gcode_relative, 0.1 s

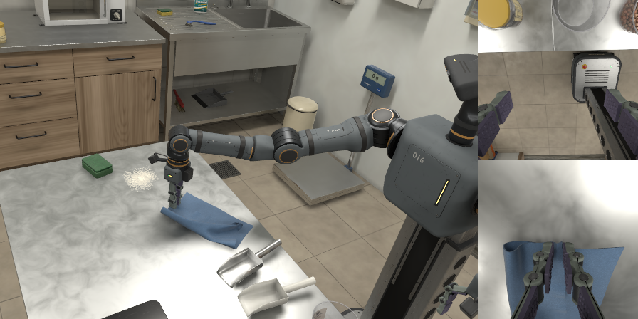R 626 -475 21, 1 2 -100, -84 -54 -2, 12. L 402 337 238, 0 0 -100, 0 -100 0, 106. Camera 1118 483 900, -50 -67 -54, -84 52 14

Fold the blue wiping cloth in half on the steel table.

T1 G91 G1 X0.0 Y0.0 Z0.0 A0.0 B0.0 C0.0 S9.0
